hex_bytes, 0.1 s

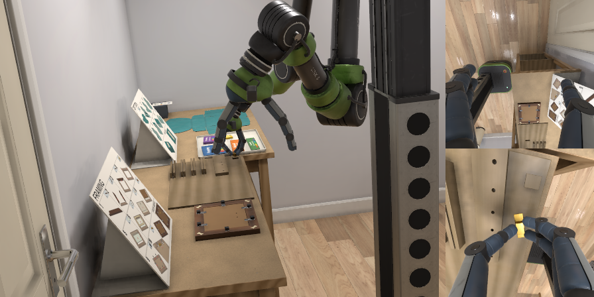R -26 643 2150, 0 100 0, 94 0 33, 8, tips 0 -12 145, 12 13 146, -12 13 146. L 29 310 1072, -2 100 -2, -100 -2 8, 126, tips 0 75 145, 12 -74 147, -12 -74 147. Base. Camera 1502, -3 28 96, 99 11 0

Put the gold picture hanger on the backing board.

77B7AF80080B7F4721FFF800800800800800800800800800800800800800800800000800800800800800800800800800800800800
